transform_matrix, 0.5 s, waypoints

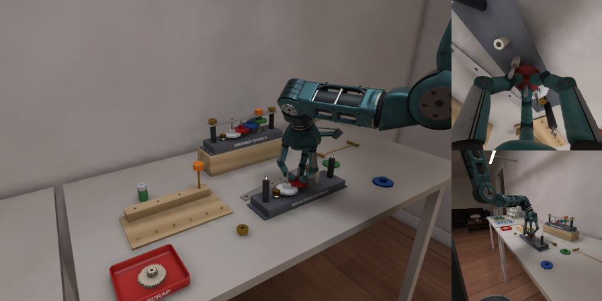R 402 68 866, 0 0 -100, -56 83 0, 14, tips 0 -16 150, 12 7 149, -13 8 150. Base. Camera -151 546 1257, 83 -39 -40, -44 -90 -3
matrix: -0.831 -0.557 0.001 0.402 -0.557 0.831 0.002 0.068 -0.002 0.001 -1.000 0.866; gripper: 0.014; thumb: 0.000 -0.016 0.150; index: 0.012 0.007 0.149; middle: -0.013 0.008 0.150
base: 0.000 0.000 0.000

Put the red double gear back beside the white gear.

matrix: -0.832 -0.554 -0.003 0.402 -0.554 0.832 0.006 0.068 -0.001 0.007 -1.000 0.882; gripper: 0.029; thumb: 0.000 -0.023 0.152; index: 0.020 0.011 0.152; middle: -0.019 0.011 0.153
base: 0.000 0.000 0.001
